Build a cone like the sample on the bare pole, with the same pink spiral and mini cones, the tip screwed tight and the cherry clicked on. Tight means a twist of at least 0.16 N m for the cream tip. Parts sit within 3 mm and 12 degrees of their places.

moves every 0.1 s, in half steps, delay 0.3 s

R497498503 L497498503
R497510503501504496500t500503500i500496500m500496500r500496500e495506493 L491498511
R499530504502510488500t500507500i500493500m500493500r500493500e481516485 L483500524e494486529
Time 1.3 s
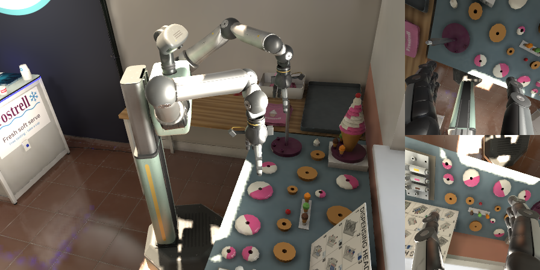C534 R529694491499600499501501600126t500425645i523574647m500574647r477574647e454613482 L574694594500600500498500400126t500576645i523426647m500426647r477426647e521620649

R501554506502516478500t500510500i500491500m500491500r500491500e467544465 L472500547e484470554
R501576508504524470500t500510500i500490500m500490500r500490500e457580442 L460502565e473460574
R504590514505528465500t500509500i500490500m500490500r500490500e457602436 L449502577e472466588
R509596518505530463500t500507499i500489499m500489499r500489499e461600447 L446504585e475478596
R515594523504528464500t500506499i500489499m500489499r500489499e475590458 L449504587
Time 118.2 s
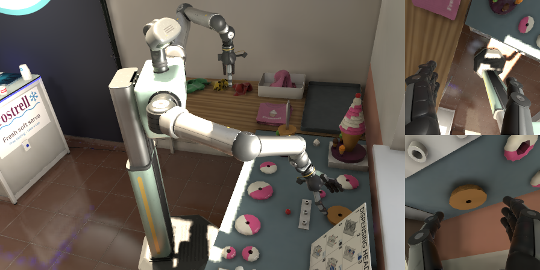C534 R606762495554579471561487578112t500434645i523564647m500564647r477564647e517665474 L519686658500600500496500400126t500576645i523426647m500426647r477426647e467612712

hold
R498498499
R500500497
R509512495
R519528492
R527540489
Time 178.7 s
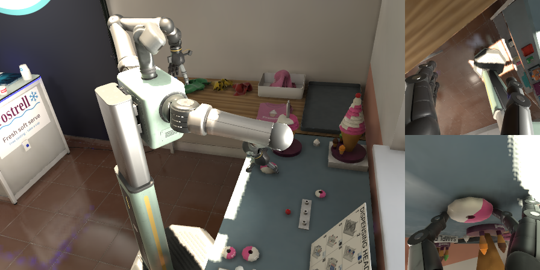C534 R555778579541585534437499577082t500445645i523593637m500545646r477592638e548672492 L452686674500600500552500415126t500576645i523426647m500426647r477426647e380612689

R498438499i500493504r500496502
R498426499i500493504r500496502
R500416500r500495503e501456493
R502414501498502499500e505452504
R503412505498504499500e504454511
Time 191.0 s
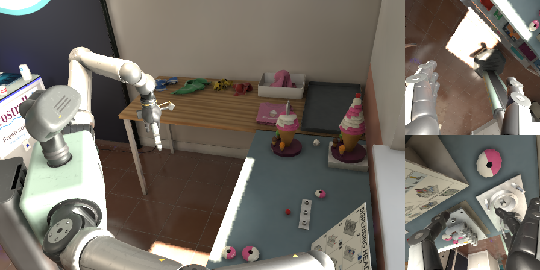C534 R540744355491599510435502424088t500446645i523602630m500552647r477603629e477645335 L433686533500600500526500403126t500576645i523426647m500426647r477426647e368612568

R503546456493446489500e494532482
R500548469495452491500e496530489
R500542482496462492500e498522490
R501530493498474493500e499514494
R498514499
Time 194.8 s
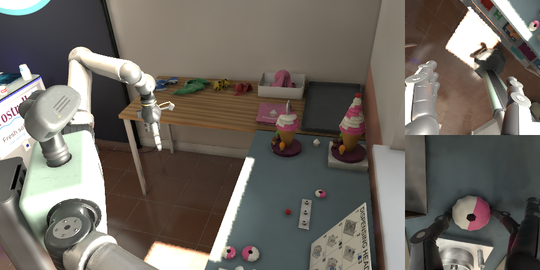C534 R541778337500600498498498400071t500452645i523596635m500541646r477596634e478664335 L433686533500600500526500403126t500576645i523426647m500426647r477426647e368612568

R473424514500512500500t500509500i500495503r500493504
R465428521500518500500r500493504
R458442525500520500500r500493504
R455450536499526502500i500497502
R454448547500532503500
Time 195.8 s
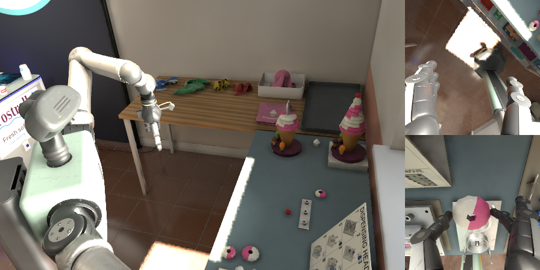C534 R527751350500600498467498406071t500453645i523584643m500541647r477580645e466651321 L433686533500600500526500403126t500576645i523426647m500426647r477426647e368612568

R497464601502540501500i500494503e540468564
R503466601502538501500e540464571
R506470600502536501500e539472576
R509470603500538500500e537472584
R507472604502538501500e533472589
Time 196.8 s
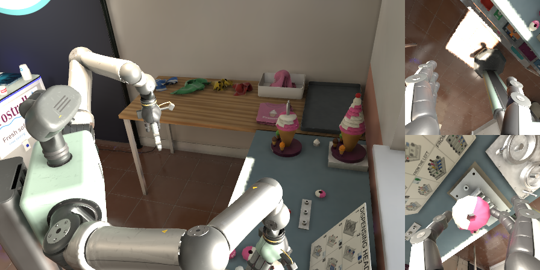C534 R528730408498600499410498457071t500453645i523578645m500541647r477580645e484634358 L433686533500600500526500403126t500576645i523426647m500426647r477426647e368612568

R503486544503516500500e503492547
R502492520503508500500
hold
R498500496500500500500
hold
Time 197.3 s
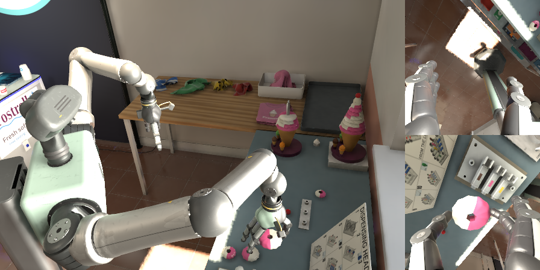C534 R530726428498600500402498478071t500452645i523578645m500541647r477580645e486631372 L433687533500600500526500403126t500576645i523426647m500426647r477426647e368612568

R498498499 L498498499
R498488499e502494504 L498490499e504488498
R497474497e502478504 L497474497e504474498
R497458497e501464506 L497458497e504462498
R497448497e499458504 L497448497e503456497
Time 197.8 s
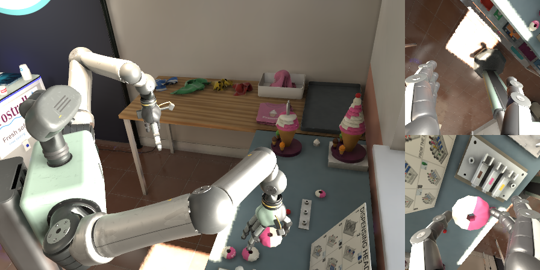C534 R530725428498600500402498479071t500452645i523578645m500541647r477580645e486631373 L433686533500600500526500403126t500576645i523426647m500426647r477426647e368612568

R497454497e501460506 L498454496e504456498
R497458497e501462506 L498458496e506456499
R500458497e501462506 L498458499e506458499
R500460497e501462506 L498460499e506458499
R498462499e501464506 L497462497e504458501
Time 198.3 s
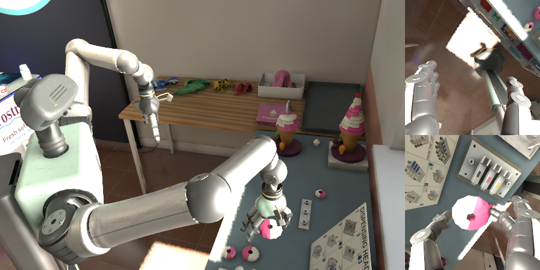C534 R530714428498600500402498479071t500452645i523578645m500541647r477580645e486619373 L433675533500600500526500403126t500576645i523426647m500426647r477426647e368600568

R497468497e503466505 L497468497e506460502
R497480497e503480505 L497480497e506474502
hold
hold
hold
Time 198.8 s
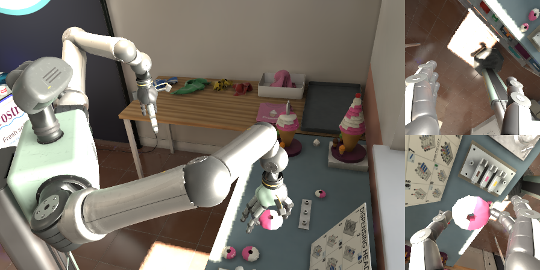C534 R530704428498600500402498479071t500452645i523578645m500541647r477580645e486610373 L433665533500600500526500403126t500576645i523426647m500426647r477426647e368590568

hold
hold
B501502500
B504506500
B508511500
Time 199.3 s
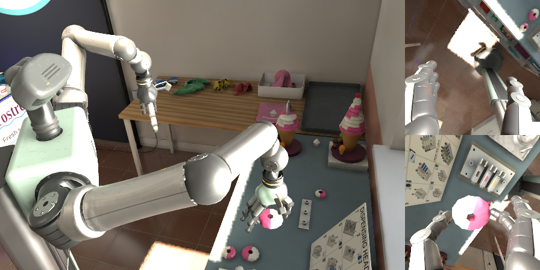C534 R530704428498600500402498479071t500452645i523578645m500541647r477580645e486610373 L433665533500600500526500403126t500576645i523426647m500426647r477426647e368591568

B512516500
B516521501
B520526501
B523531501
B526536500
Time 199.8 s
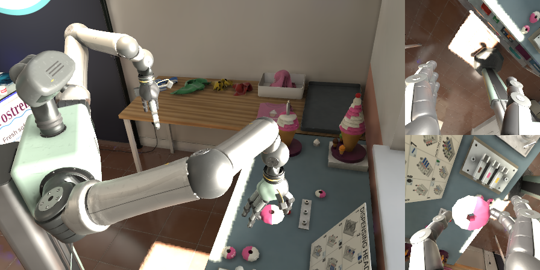C534 R533704434498600500402498479071t500452645i523578645m500541647r477580645e488610378 L436665539500600500526500403126t500576645i523426647m500426647r477426647e370590573

B528539501
B531542501
B534547501
B536550501
B538551501
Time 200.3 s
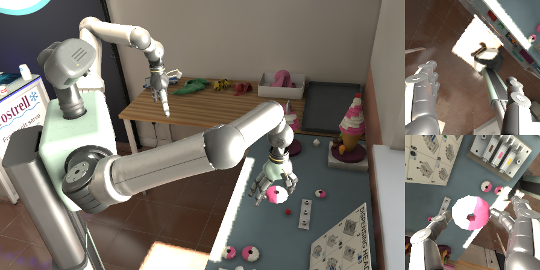C534 R542704460498600500402498479071t500452645i523578645m500541647r477580645e498610405 L444665564500600500526500404126t500576645i523426647m500426647r477426647e379590599

B540553501
B541556501
B541557502
B542558502
B542558501
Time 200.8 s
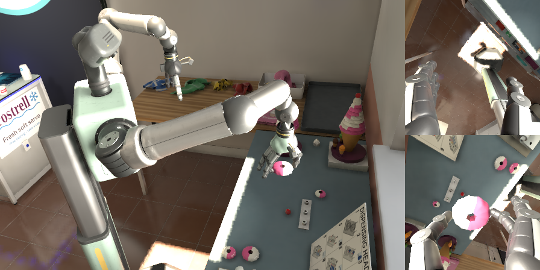C534 R554704491498600500402498478071t500452645i523578645m500541647r477580645e508610432 L456665595500600500527500404126t500576645i523426647m500426647r477426647e389590626

B543559501
B542557501
B541556501
B540555501
B539553502
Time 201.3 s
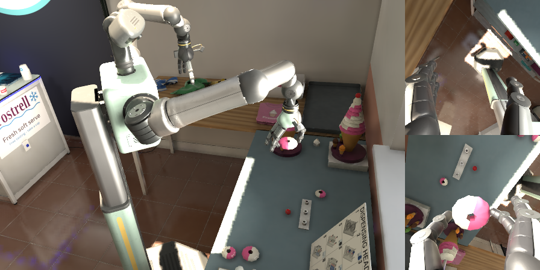C534 R568704533498600500402498478071t500452645i523578645m500541647r477580645e525610477 L470665636500600499527499404126t500576645i523426647m500426647r477426647e404591670

B537549502
L498498496 B534547501
B532543500
B530541501
B526536501
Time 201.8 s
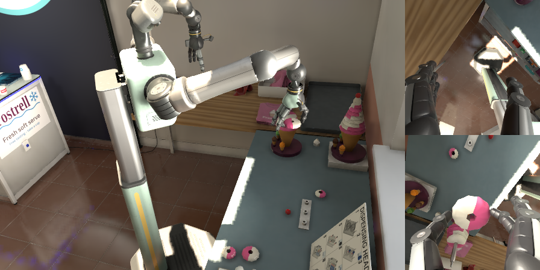C534 R581704567498600499403498477071t500452645i523578645m500541647r477580645e537610511 L482665670500600499528499404126t500576645i523426647m500426647r477426647e415591704

B523532501
B520527501
B517522500
B513517500
B509512500
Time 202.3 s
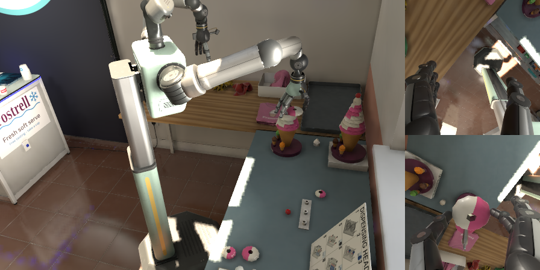C534 R589704590498600499403498477071t500452645i523578645m500541647r477580645e546610533 L489665693500600499528499404126t500576645i523426647m500426647r477426647e423590726

B505508500
hold
hold
hold
hold
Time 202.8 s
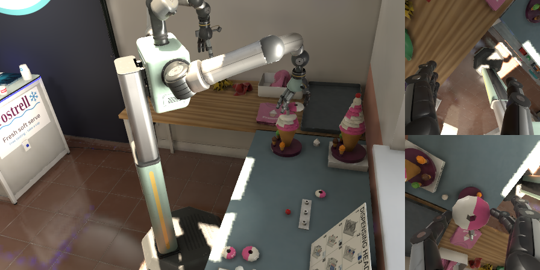C534 R591704597498600500403498477071t500452645i523578645m500541647r477580645e548610540 L492665700500600499528499404126t500576645i523426647m500426647r477426647e425590733

hold
hold
hold
hold
hold
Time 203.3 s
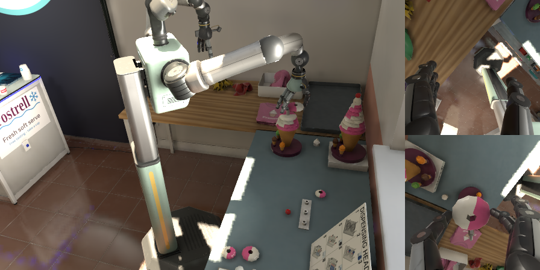C534 R591704597498600500403498477071t500452645i523578645m500541647r477580645e548610541 L492665699500600500528500404126t500576645i523426647m500426647r477426647e426591733

hold
R499494514500506500500
R498490534500512500500
R494484557500520500500e496488561
R495478576500526500500e492488579
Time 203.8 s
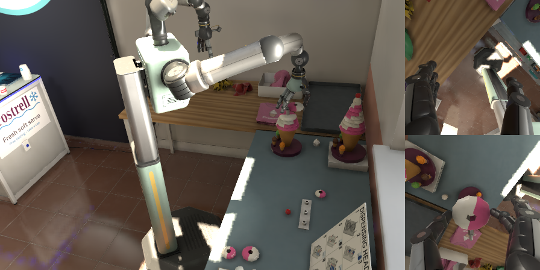C534 R591703598498600500402498479071t500452645i523578645m500541647r477580645e548610542 L492665699500600500528500404126t500576645i523426647m500426647r477426647e425591733

R494472586500528500500e489494589
R493474587500530500500e482494594
R495476581500528500500e478498593
R494478573500526500500
R496484556500520500500
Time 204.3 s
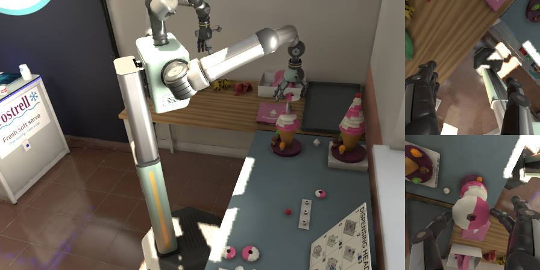C534 R591698619498600500400498503071t500452645i523578645m500541647r477580645e546607562 L492665700500600500528500404126t500576645i523426647m500426647r477426647e426590733

R496490533501512498500
R497494513501506498500
Re494498513
hold
hold
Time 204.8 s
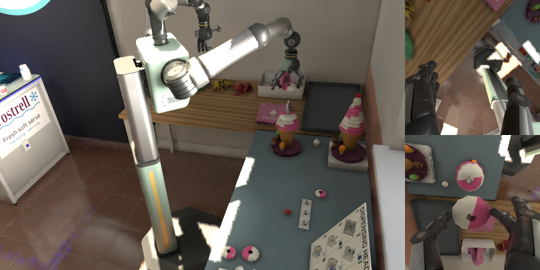C534 R591694633498600500402498519071t500452645i523578645m500541647r477580645e542609577 L492665700500600499528499404126t500576645i523426647m500426647r477426647e426590733

hold
hold
hold
R498498493
hold
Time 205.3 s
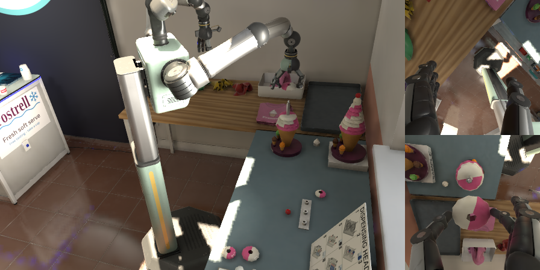C534 R591694633498600500402498519071t500452645i523578645m500541647r477580645e542608577 L492665699500600500528500404126t500576645i523426647m500426647r477426647e426590733

R498498493
hold
hold
hold
R494508479
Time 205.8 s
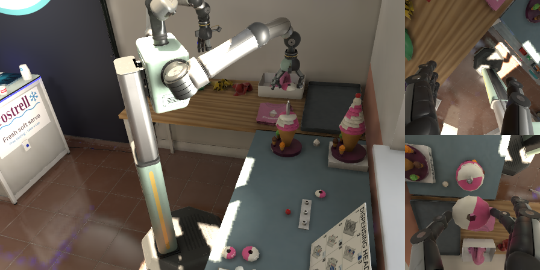C534 R591694632498600500402498519071t500452645i523578645m500541647r477580645e542608576 L492665699500600500528500404126t500576645i523426647m500426647r477426647e426590733

R490516461
R489520450
R489522447
R490526453
R491528464
R494530479
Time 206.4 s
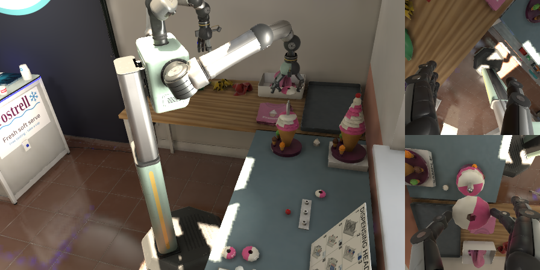C534 R589698625498600500402498519071t500452645i523578645m500541647r477580645e545608564 L492665699500600499528499404126t500576645i523426647m500426647r477426647e426590733

R496532492
R498532496
R500532497
R500536497
R498542496
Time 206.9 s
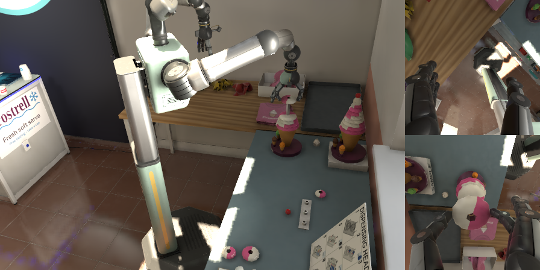C534 R587707618498600500402498519071t500452645i523578645m500541647r477580645e548612559 L492665700500600499528499404126t500576645i523426647m500426647r477426647e425591733

R498548496
R498550496
R500540497
R498528496
R498512496
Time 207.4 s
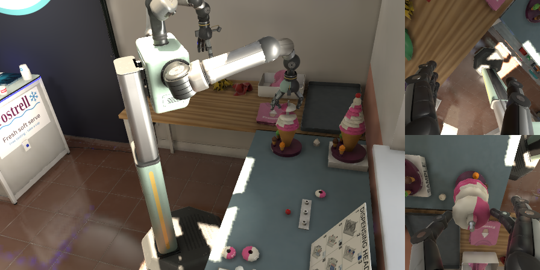C534 R588718618498600500402498519071t500453645i523578645m500541647r477580645e549618560 L492665699500600500528500404126t500576645i523426647m500426647r477426647e425591733

hold
hold
hold
hold
hold
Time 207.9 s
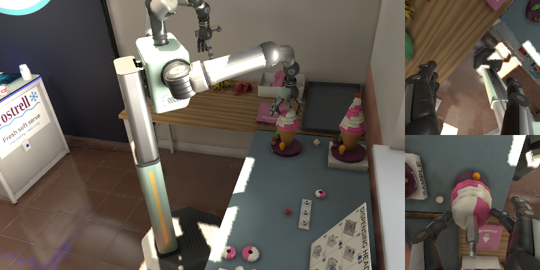C534 R588724618498600500402498519071t500453645i523578645m500542647r477580645e550622561 L492665699500600500528500404126t500576645i523426647m500426647r477426647e425591733

R500498497
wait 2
R500496497t500507500m500489498
Rt500502500m500496500
Rt500499500m500500501
R498496496m500499500
R497494497m500499500
R498492496t500493500i500524485m500495499r500522485
R496478489t500498501i500519488m500486498r500517489e497480497
R496468476t500505501i500508495m500478497r500507495e499476486
R501476454t500500499i500505495m500511500r500509493e502482463
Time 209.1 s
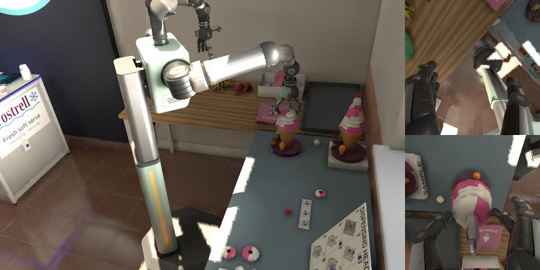C534 R588724618498600500402498519074t500452645i523579645m500543647r477581644e550622561 L492665699500600500528500404126t500576645i523426647m500426647r477426647e426590733

R505496434t500499499i500506495
R512528425500498500500i500509493r500507494
R517560423
R517576426
R520580428500498500500i500504496
